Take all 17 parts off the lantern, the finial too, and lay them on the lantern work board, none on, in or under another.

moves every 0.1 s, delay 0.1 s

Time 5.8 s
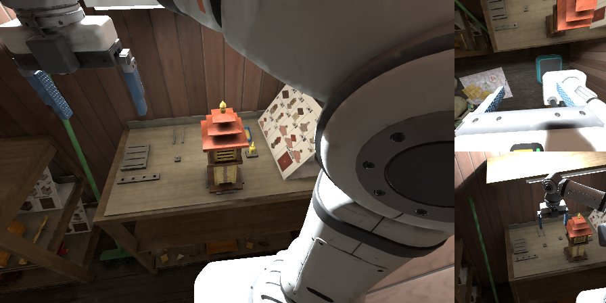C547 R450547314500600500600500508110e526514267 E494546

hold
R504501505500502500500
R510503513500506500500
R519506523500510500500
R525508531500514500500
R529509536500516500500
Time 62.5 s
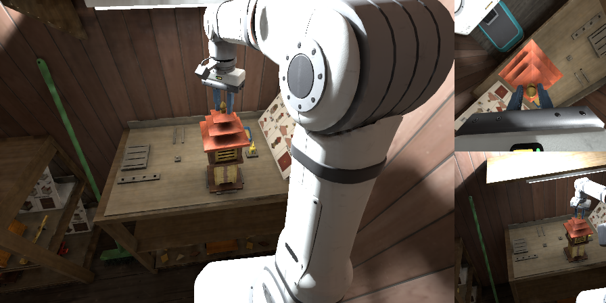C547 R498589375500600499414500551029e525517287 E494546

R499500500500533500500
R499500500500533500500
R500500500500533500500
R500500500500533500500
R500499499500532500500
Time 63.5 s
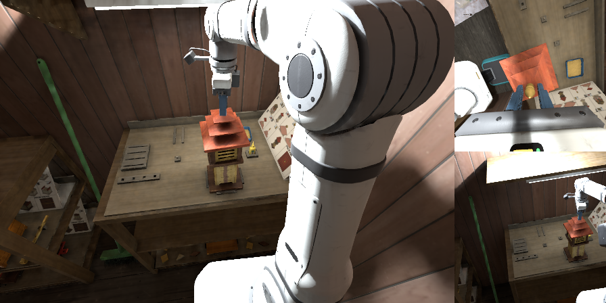C547 R497589375499600499514501599029e525517288 E494546

R500500499500532500500
R500500500500533500500
R500500500500533500500
R500499500500533500500
R500499501500532500500
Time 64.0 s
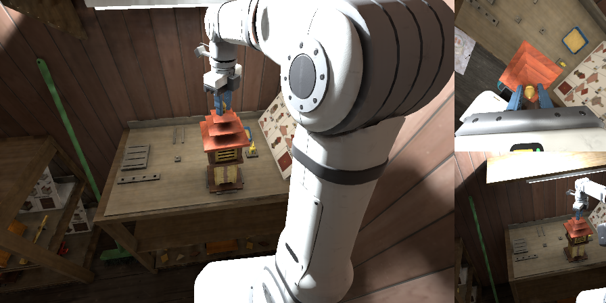C547 R498589375499600500566501575029e526517287 E494546

R500500501500532500500
R500500500500533500500
R500500500500533500500
R500499500500533500500
R500500500500532500500
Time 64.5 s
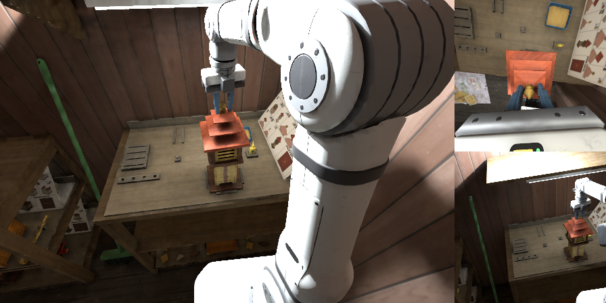C547 R497589375499600500596501527029e526517287 E494546

R500500500500532500500
R500500500500533500500
R500500500500527500500
R500500500500515500500
hold
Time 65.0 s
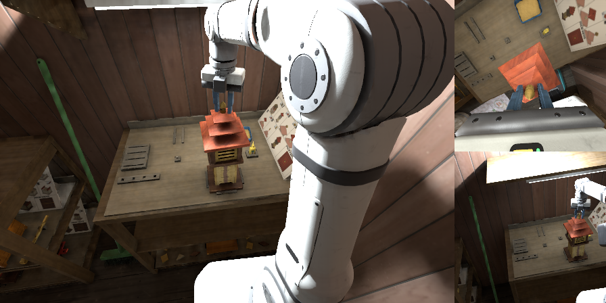C547 R497589375500600501596501472029e526517287 E494546

R501499499
hold
hold
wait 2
R500500500500500500495
hold
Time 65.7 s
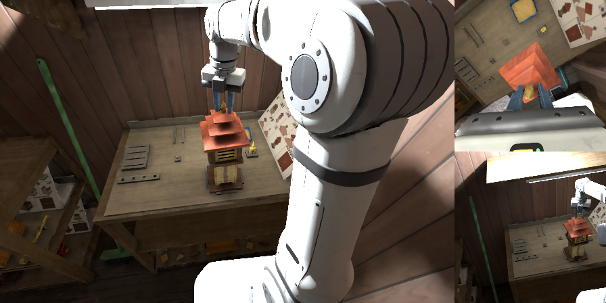C547 R498589375500600501595501468029e526517286 E494546

hold
R500500500500500500495
hold
R500500500500500500495
hold
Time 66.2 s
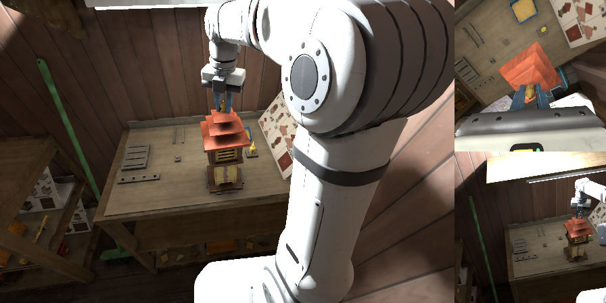C547 R498589375500600501595501468019e526517286 E494546

R500500500500500500495
hold
R500500499500500500495
hold
hold
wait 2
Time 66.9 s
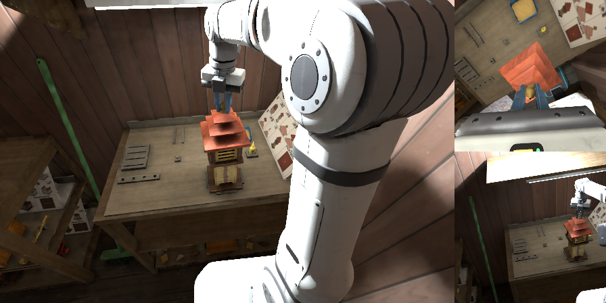C547 R497589375500600501595501468018e526517286 E494546

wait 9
R501500500500492500500
R501500500500477500500
R500500500500464500500
R500499500500458500500
R500499500500457500500
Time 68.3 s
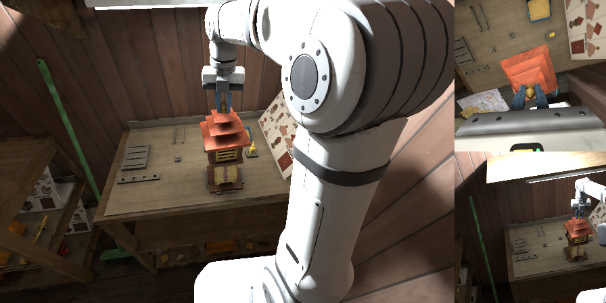C547 R498589375499600501600501503019e526517287 E494546

R500499501500457500500
R500499501500457500500
R500500500500457500500
R501500500500457500500
R501500500501458500500
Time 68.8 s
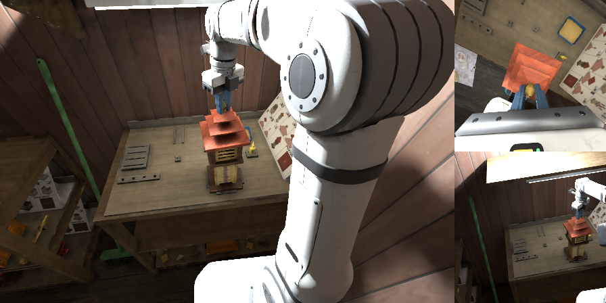C547 R498589375499600500571501570019e526517287 E494546

R500499501501458500500
R499499500500457500500
R500499500500457500500
R500499500500457500500
R501499500500457500500
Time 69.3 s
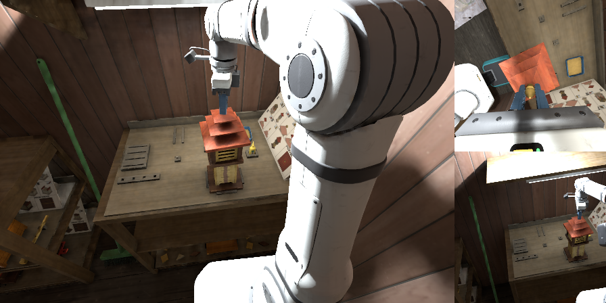C547 R498588375499600499505501600019e526517287 E494546

R500499500500457500500
R500499500500458500500
R499499499501458500500
R499499499501457500500
R500500499500457500500
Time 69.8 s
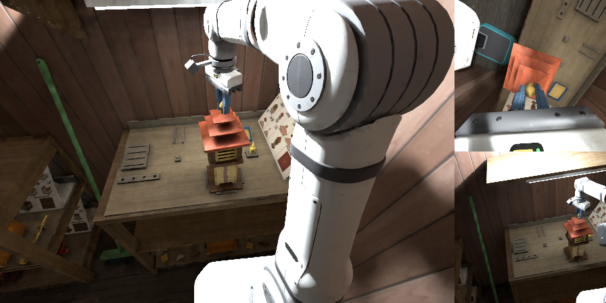C547 R497588375500600500436500577019e525517287 E494546

R500500500500457500500
R500500500500465500500
R500500500500481500500
R500500500500494500500
hold
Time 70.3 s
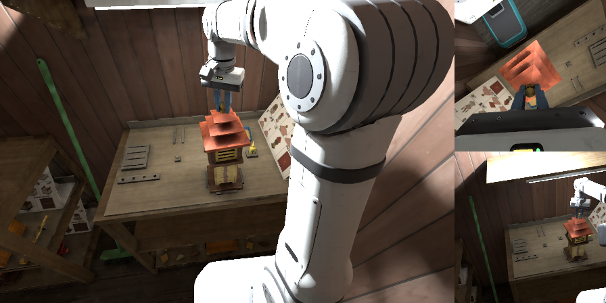C547 R497588375500600499405500532018e525517287 E494546

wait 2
R500499500
hold
R500498500
hold
R500500500
hold
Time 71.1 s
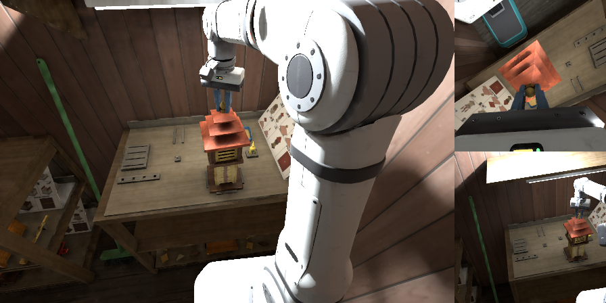C547 R497588375500600499405500532018e525517287 E494546

hold
hold
hold
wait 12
R500500500500500500514
R500500500500500500511
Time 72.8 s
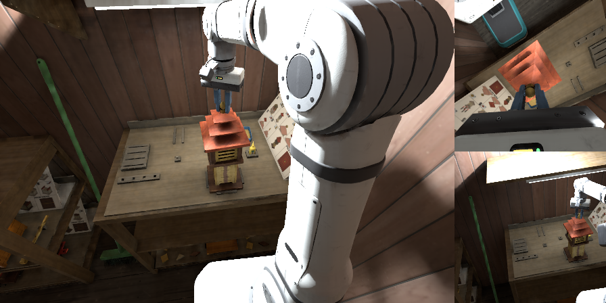C547 R497588375500600500405500532018e525517288 E494546

hold
hold
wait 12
R500499500
hold
hold
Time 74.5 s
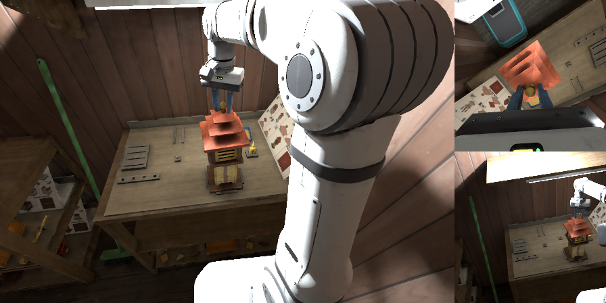C547 R497588375500600500405500532029e525517288 E494546

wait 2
R500500499500507500500
R500500499500519500500
R501499500500529500500
R501499500500533500500
R500500500500533500500
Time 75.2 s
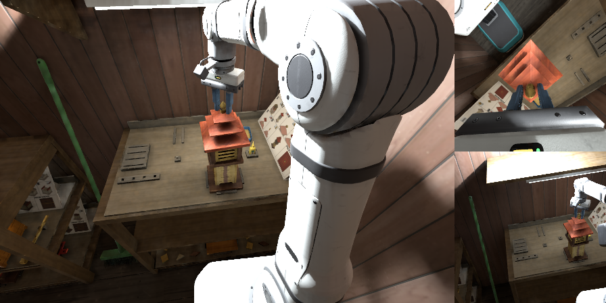C547 R497588375500600500415500553029e525517287 E494546

R500500499500533500500
R500500499500532500500
R500500500500532500500
R500500500500533500500
R499500500499533500500
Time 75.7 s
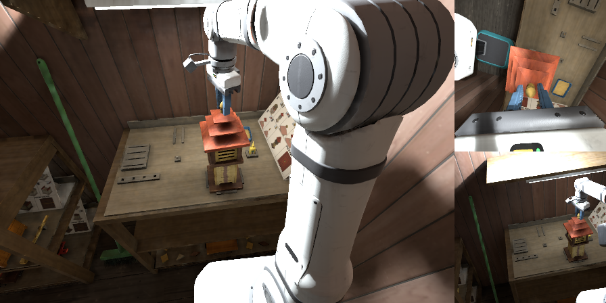C547 R497588375500600500458500591029e525517287 E494546

R500500500499533500500
R500500500500533500500
R500500500500532500500
R500499499500532500500
R500499500500533500500
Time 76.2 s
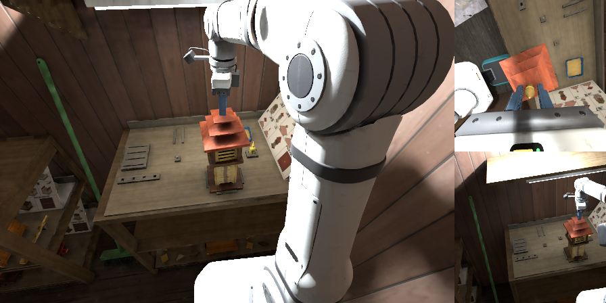C547 R497588375499600499515501599029e525517288 E494546

R501500500500533500500
R500500500500533500500
R500500500500532500500
R500500500500532500500
R500500500500533500500
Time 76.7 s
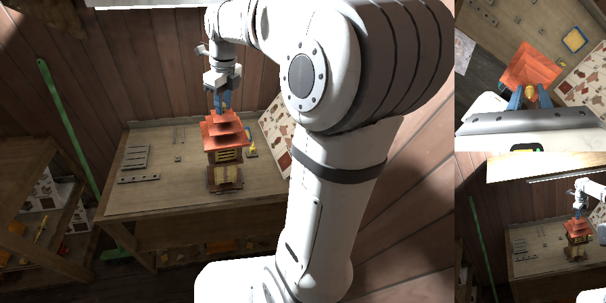C547 R497588375499600500567501574029e525517287 E494546

R500499501500533500500
R500499501500533500500
R501500500500532500500
R501500499500532500500
R500500499500533500500
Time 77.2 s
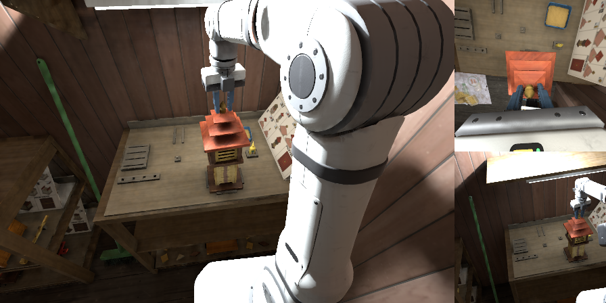C547 R498588375499600500597501526029e526517287 E494546

R499499500500533500500
R499500501500533500500
R500500500500526500500
hold
R500499500500503501500
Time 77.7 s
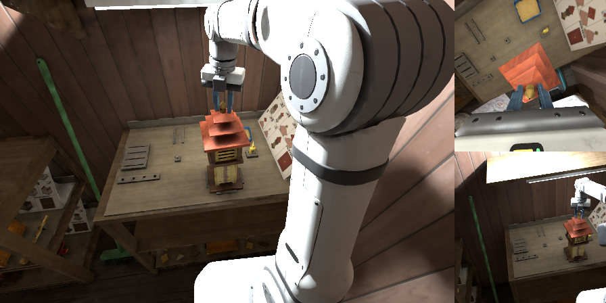C547 R497588375499600501596501471029e526517287 E494546

hold
R500500500500500500500
hold
hold
hold
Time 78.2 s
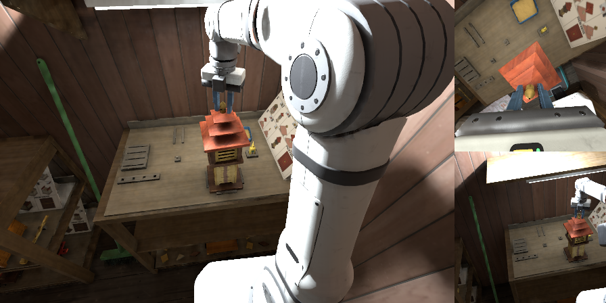C547 R497588375499600501595501468029e526517287 E494546

R500500500500500500495
hold
hold
R501499500500500500495
hold
R500499500500500500495
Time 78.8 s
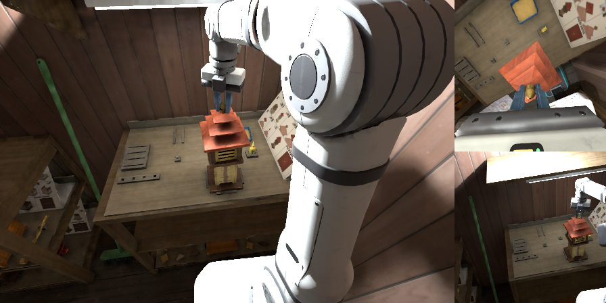C547 R497588375499600501595501468020e526517287 E494546

hold
R500500499500500500495
R500499499500500500504
hold
hold
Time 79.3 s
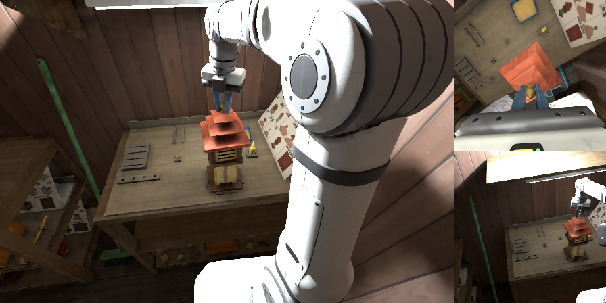C547 R497588375499600501595501468018e526517287 E494546

hold
hold
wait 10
R501499500500493500500
R501499500500481500500
R500500500500471500500
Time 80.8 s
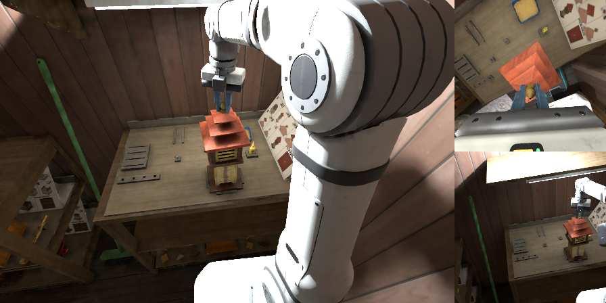C547 R497588375499600500597501474018e526517287 E494546

R500500499500467500500
R500500500500466500500
R501499500500467500500
R501499500500467500500
R500499500500467500500
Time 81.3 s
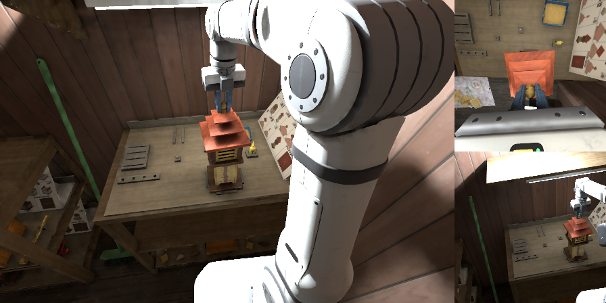C547 R498588375499600500595501530018e526517287 E494546

R500500500500467500500
R500500500500473500500
hold
R501499500500496500500
hold
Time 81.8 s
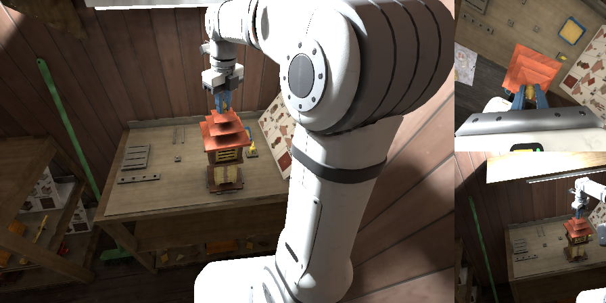C547 R497588375499600499575501566018e526517287 E494546

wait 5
R500498500
hold
hold
R500497499
hold
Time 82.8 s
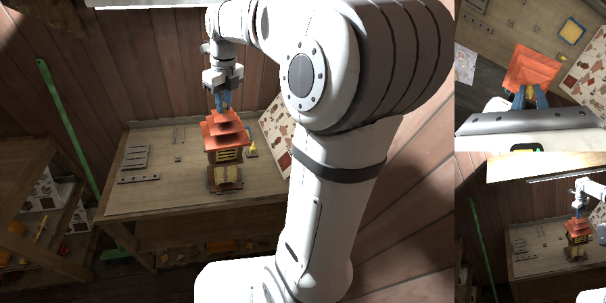C547 R498588375499600499575501566018e526517287 E494546

R500497499
R500497500
R500497500
hold
hold
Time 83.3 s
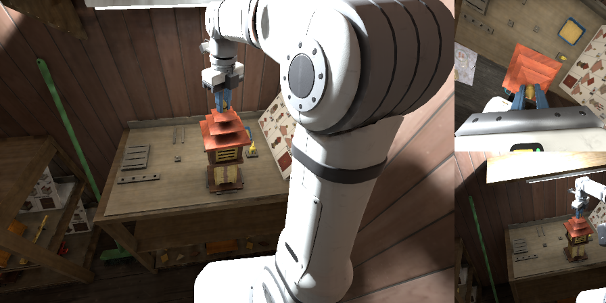C547 R498587375499600499575501566018e526517287 E494546

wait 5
R500499499
R500500499
hold
R500500500
hold
hold
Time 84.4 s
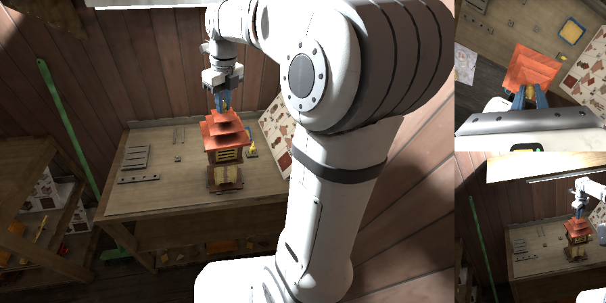C547 R497588375499600499575501566018e526517287 E494546

hold
R501499499500500500515
R501499500500500500511
hold
R500500500
hold
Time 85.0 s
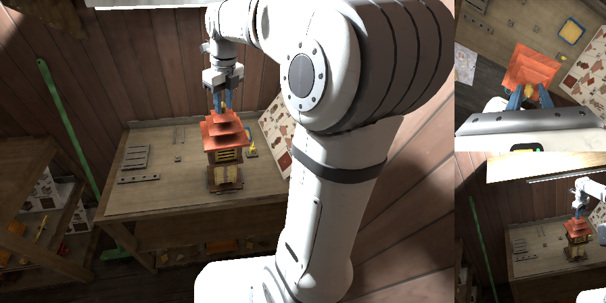C547 R498588375499600499575501566029e526517287 E494546

hold
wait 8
R500500500500504500494
R500500500500509500500
R500500499500514500500
R500500499500517500500
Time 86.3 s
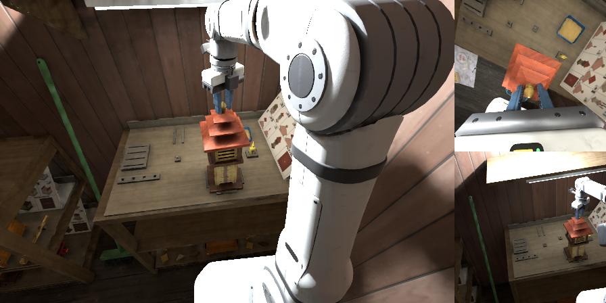C547 R498588375499600499579501561029e526517287 E494546

R500500499500519500494
R500500500500520500500
R500501500500520499494
R500501500500519499500
R500501500500519500494
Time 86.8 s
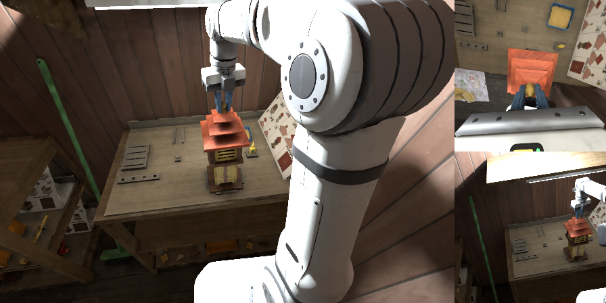C547 R497588375499600500595501533019e526517287 E494546

R500501500500520500508
R500502500500520500500
R500502500500520500514
R500502500500520500500
R500501500500520500496
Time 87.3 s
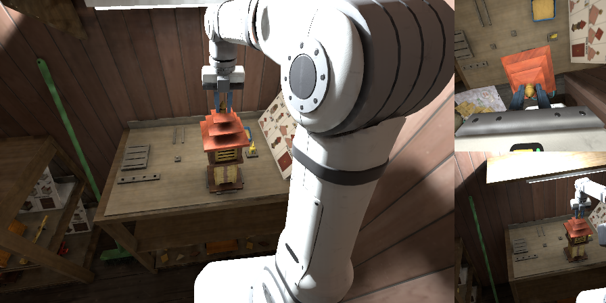C547 R497589374499600500600501499028e526517287 E494546

R499501500500519500494
R499501500500519499500
R500500500500519499500
R500500499500519500504
R500500499500517500500
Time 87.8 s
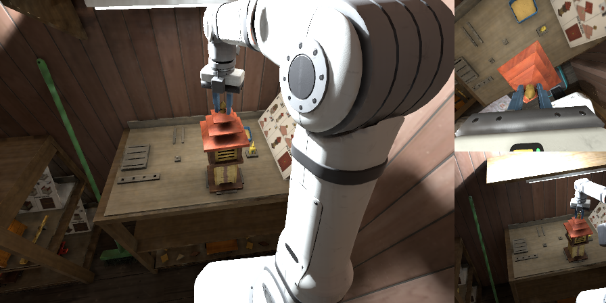C547 R497589374500600500594500465026e525517287 E494546

R500501499500515500500
R500501500500512500500
R500501500500508500500
R500501500500504500500
hold
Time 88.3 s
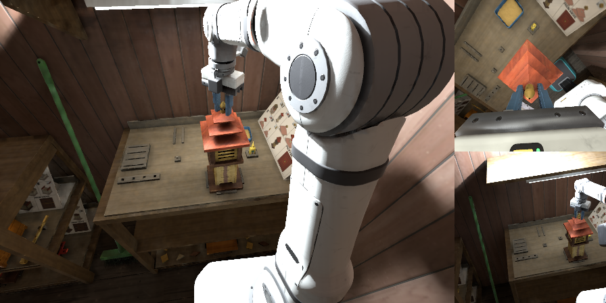C547 R497589374500600500582500443029e525517287 E494546

hold
R500501500500500500471
hold
hold
hold
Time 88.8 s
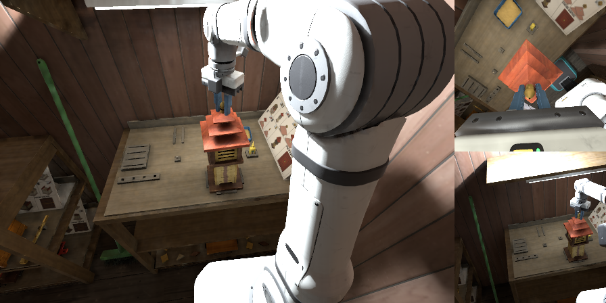C547 R497589374500600500581500442019e525517287 E494546

hold
hold
R501500500500497500500
R501500500500493500500
R501500499500489500500
R500500500500487500500
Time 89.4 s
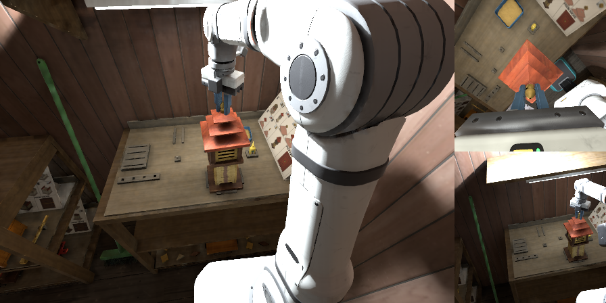C547 R497589374500600500584500445018e525517287 E494546

R500499500500486500500
R500499500500486500500
R500499500500488500500
R500499500500492500500
R500499500500494500500
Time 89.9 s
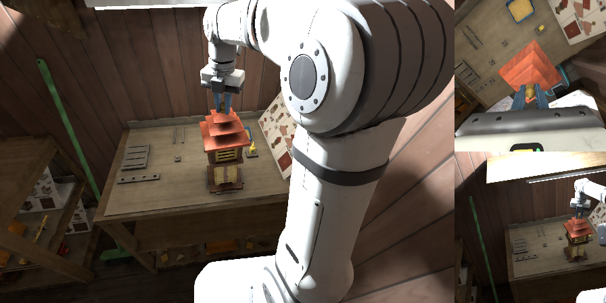C547 R497589374500600500594500465018e525517287 E494546

R500499500500495500500
R500499499500495500500
R500499499500495500500
R500499500500491500500
R500499500500488500500
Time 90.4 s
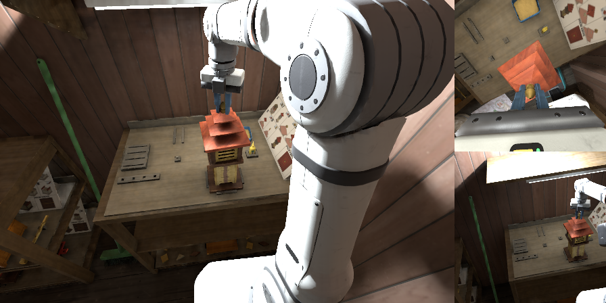C547 R497589374500600500596500474018e526517286 E494546

R500499500500486500500
R500499500500486500500
R500499500500489500500
R500499500500492500500
R500498500500494500500
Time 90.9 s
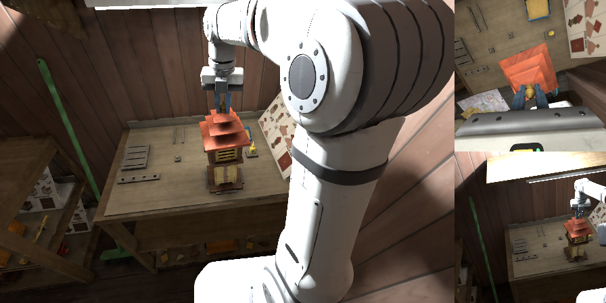C547 R497589374500600500600500494018e525517287 E494546

R500498500500495500500
R500498500500495500500
R500498499500495500500
R501498499500492500500
R501498500500488500500
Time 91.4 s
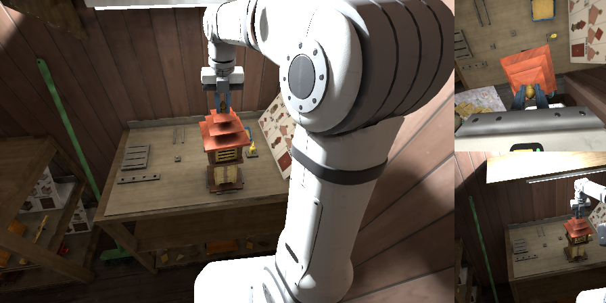C547 R497589374500600500600500504018e525517287 E494546

R501498500500486500500
R500498500500486500500
R500498500500489500500
R500498500500492500500
R500499499501494500500
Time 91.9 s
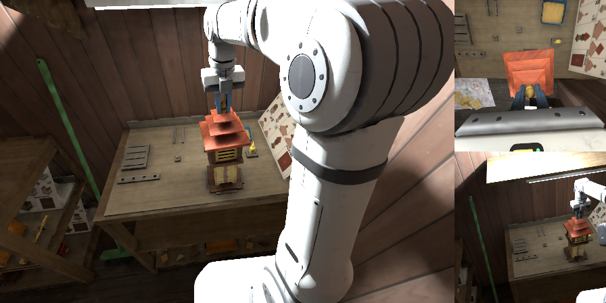C547 R497589374500600500597500524018e525517287 E494546

R500499499501495500500
R500498499500495500500
R500498500500494500500
R500498500500492500500
R500498500500488500500
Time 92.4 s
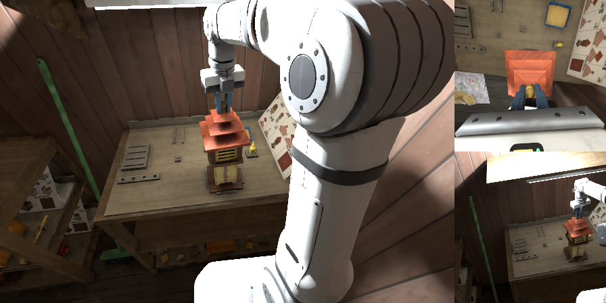C547 R497589374500600500594500533018e526517287 E494546

R500498500500486500500
R500498499500486500500
R500498499500489500500
R500498499500492500500
R500498500500494500500
